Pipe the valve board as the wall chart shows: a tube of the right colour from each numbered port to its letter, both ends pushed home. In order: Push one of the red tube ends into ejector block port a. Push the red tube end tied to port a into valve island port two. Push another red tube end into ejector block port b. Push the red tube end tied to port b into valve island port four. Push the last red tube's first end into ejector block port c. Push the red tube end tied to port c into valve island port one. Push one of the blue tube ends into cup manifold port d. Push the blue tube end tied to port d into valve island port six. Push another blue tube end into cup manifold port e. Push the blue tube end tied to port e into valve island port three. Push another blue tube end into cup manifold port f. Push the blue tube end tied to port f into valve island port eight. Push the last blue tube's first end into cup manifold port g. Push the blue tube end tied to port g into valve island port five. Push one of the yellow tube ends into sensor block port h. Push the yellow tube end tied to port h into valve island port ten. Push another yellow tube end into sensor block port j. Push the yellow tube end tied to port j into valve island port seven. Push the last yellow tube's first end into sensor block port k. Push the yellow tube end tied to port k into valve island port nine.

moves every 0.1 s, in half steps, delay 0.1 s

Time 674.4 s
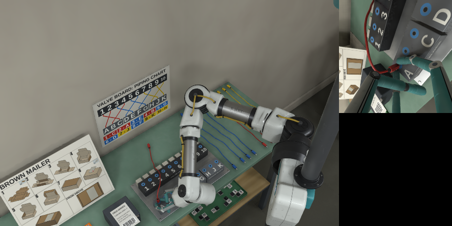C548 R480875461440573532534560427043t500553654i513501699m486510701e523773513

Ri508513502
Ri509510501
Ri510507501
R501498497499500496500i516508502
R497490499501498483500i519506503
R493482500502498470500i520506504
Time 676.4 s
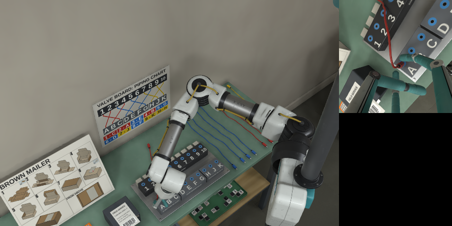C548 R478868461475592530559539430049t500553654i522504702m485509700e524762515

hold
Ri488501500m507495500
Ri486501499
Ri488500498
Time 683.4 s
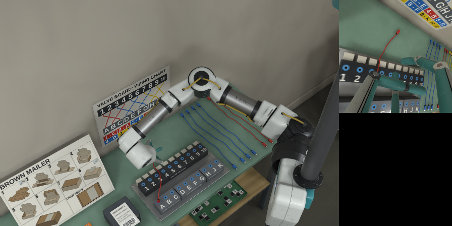C548 R472847504509578562584461538049t500553654i517510699m482510700e525750513

R486540591523432448500
R488546594522434447500
R490554598522434447500e503544519
R491566599523436448500e514566536
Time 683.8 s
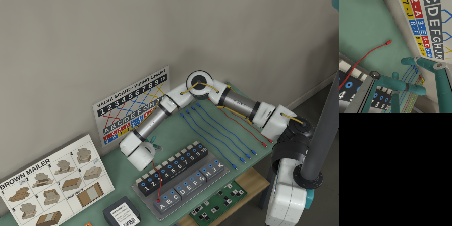C548 R469853521504567574548433557049t500553654i517510699m482510700e524753512

R494576595522440454500e522586548
R495584583518450462500e522584541
R498588569513462472500e522584533
R497584550508476483500e514576517
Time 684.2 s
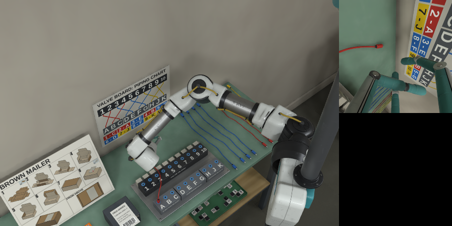C548 R467865538494557582506418558049t500553654i517510699m482510700e527765518

R499578532
R499564520503494498500
R501548512
R501528504
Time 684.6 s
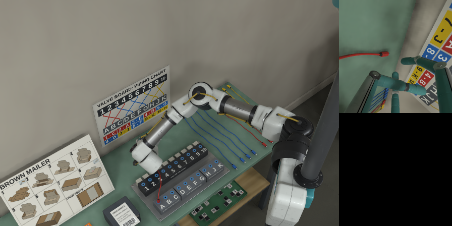C548 R466879545490555583493416555049t500553654i517510699m482510700e528777520

hold
hold
hold
R501504497
R501512497497500499500
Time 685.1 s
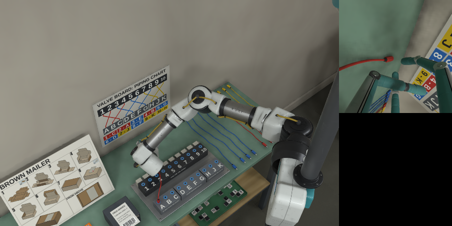C548 R466883546489555583493416554049t500553654i517510699m482510700e528779519

R501520497
R502524496
R502526496
R501522497
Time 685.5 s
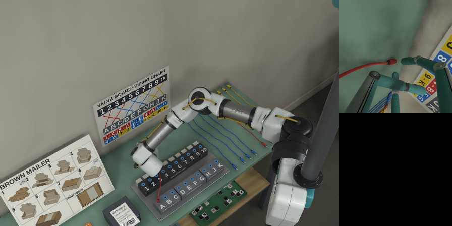C548 R466886546490556582493417555049t500553654i517510699m482510700e528781518

R501518497
R502514499
hold
hold
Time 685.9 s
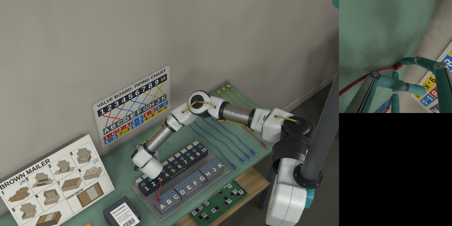C548 R466890546490556582493417555049t500553654i517510699m482510700e527784517

R501498497
hold
hold
Ri496498501m505497501
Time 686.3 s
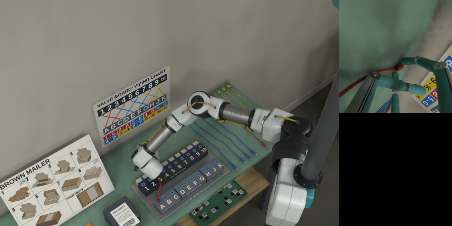C548 R466890546490556582493417555049t500553654i517510699m482510700e527785517

hold
Ri495497501m506497500
Ri494496500m507496499
Ri493496499m508495498
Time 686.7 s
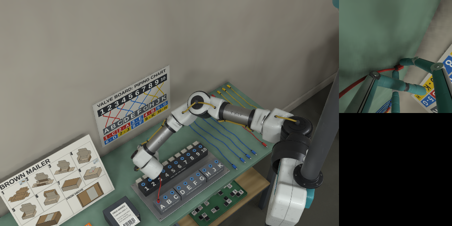C548 R466890546490556582493417555043t500553654i513508701m487508701e527785517

Ri492495498m508494498
Ri491494497m508493497
Ri491493496m509492496
Ri491493496
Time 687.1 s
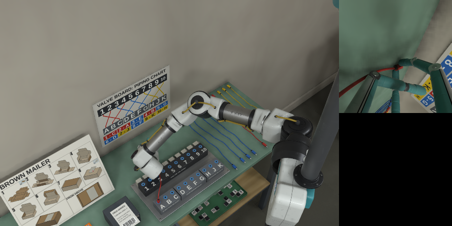C548 R466890546490555583493417555039t500553654i511506700m489505700e527785517

Ri490494496
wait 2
R502476496494500499500
R503450498490500499500m508494497
R502410499480500499500i490497497m508496498
R502384499473498496500i491499498m507502499
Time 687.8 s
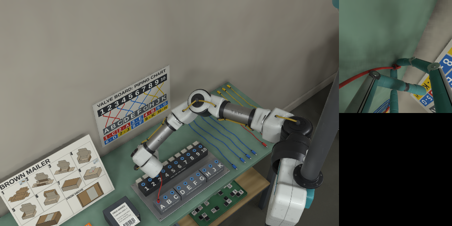C548 R466887546490557581493418557037t500553654i511503700m489501700e528782519

R498358494471496495500
R496346486473494496500
R491340472483492497500
R491340458492490498500
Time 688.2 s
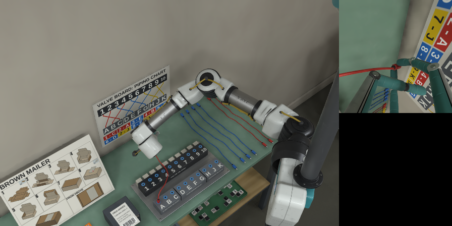C548 R465864545489570570489429570038t500553654i510503700m489502700e538760532

R490346437497490499500
R491354422500488500500
R494370401496488498500
R498392388489486495500
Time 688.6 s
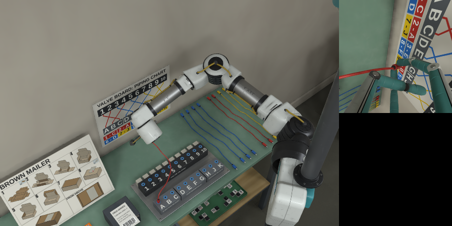C548 R463841536485572567485431571038t500553654i510503700m489503700e541750532

R500434392469486489500
R500478406446488483500
R502516431430492477500
R502540448421494475500
